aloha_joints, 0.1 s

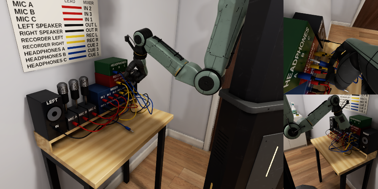R joints -41 1 120 -13 -102 109, 450 289 223, 12 61 -78, 45 -74 -50, 0, tips 21 45 128, 26 64 131, 8 54 76, -14 51 68. Torso joints 789. Base. Camera -464 469 539, 88 -25 -39, -27 -96 2
[-0.716, 0.013, 2.087, -0.218, -1.776, 1.899, 0.00, 0.021, 0.045, 0.128, 0.026, 0.064, 0.131, 0.008, 0.054, 0.076, -0.014, 0.051, 0.068, 0.789, 0.000, 0.000, 0.000]

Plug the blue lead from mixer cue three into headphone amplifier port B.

[-0.709, 0.027, 2.071, -0.216, -1.774, 1.894, 0.00, 0.024, 0.053, 0.124, 0.027, 0.055, 0.125, 0.008, 0.053, 0.077, -0.014, 0.051, 0.068, 0.789, 0.000, 0.000, 0.000]
